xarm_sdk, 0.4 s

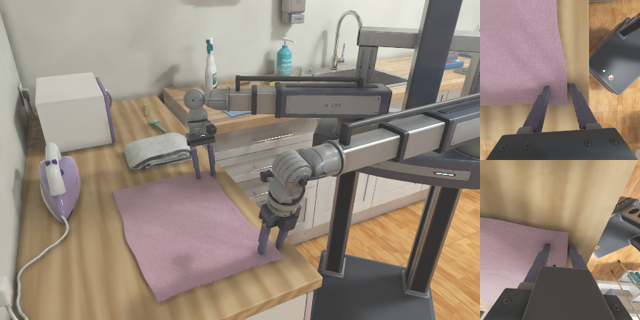R 239 -608 896, 17 17 -97, -74 68 0, 40. L 503 -323 896, -14 -17 -97, -74 67 -1, 40. Camera 1150 -177 1472, -84 -29 -47, -33 95 0
right.set_servo_cartesian([238.6, -607.9, 896.1, -179.7, 13.9, -132.5])
right.set_gripper_position(427)
left.set_servo_cartesian([503.0, -323.1, 895.8, -179.4, -13.0, -132.5])
left.set_gripper_position(425)

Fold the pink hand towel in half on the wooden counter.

right.set_servo_cartesian([238.8, -608.1, 896.8, -180.0, 15.5, -132.7])
right.set_gripper_position(425)
left.set_servo_cartesian([503.5, -323.6, 896.1, -179.6, -14.8, -132.4])
